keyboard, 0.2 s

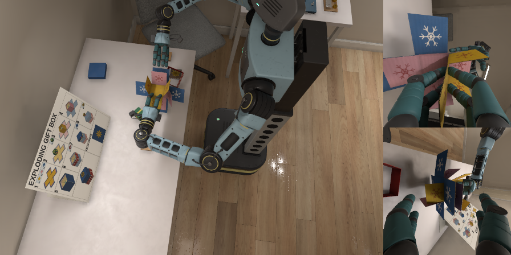R -115 1112 752, -8 54 -84, -5 -84 -54, 112, tips 18 -66 131, 19 67 131, -19 66 131, -19 -66 131. L -134 1161 608, 20 15 97, 2 -99 15, 0, tips 19 7 129, 19 -5 129, -19 -5 131, -19 6 130. Base. Camera 2118, 2 93 37, 100 -2 0

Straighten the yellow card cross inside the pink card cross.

R> d1 r1 w4 k5 L> r8
